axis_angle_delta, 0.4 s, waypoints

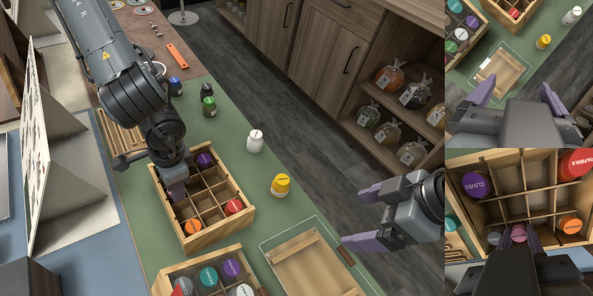R 422 -138 863, 0 0 -100, 69 73 0, 33. L 430 228 969, -11 -41 -91, -97 25 0, 94. Base. Camera 711 61 1415, -61 -19 -77, -31 95 1

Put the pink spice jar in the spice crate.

right position: 0.0 -0.1 0.0; rotation: -0.84 0.54 0.00 0.4; gripper: 4.8
base: 0.0 0.0 0.0
